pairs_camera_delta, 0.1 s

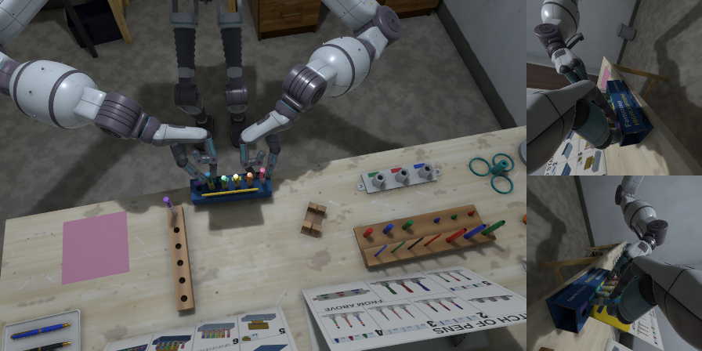R -141 -4 962, 39 85 36, 88 -46 13, 0, tips 22 42 153, 25 69 155, 9 56 78. L -8 -12 1012, 4 92 40, 99 -8 9, 8, tips 21 -38 154, 23 -78 155, 9 -54 93. Base. Camera 987, 1 -44 -90

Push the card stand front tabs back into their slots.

R: position x=+0 y=-1 z=+0 rotation rx=+0.0 ry=-0.1 rz=+0.0 grip=-1 thumb thumb_x=+6 thumb_y=+25 thumb_z=-9 index index_x=+5 index_y=-25 index_z=-11 middle middle_x=+0 middle_y=+0 middle_z=+0 | L: position x=+0 y=+1 z=+5 rotation rx=+0.1 ry=+0.0 rz=+0.0 grip=-1 thumb thumb_x=+1 thumb_y=+0 thumb_z=+0 index index_x=+0 index_y=+0 index_z=+0 middle middle_x=+0 middle_y=+0 middle_z=+0 | base forward=+0 left=+0 turn_left=+0.0
